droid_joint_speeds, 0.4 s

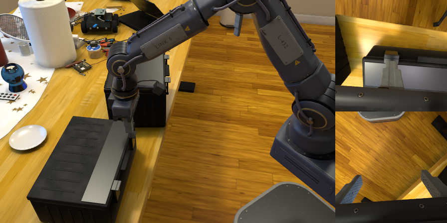R joints -32 40 14 75 -24 81 51, 442 60 291, 0 0 -100, 0 100 0, 110. L joints 17 33 -46 81 13 59 -11, 371 580 142, 0 0 -100, -75 66 0, 0. Torso joints 480. Camera -200 841 728, 63 -43 -64, -56 -83 1

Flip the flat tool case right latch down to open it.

[0.00, 0.00, 0.00, 0.00, 0.00, 0.00, 0.00, 0.00, -0.01, -0.01, 0.01, 0.13, 0.00, -0.12, -0.02, 1.00, 0.000]
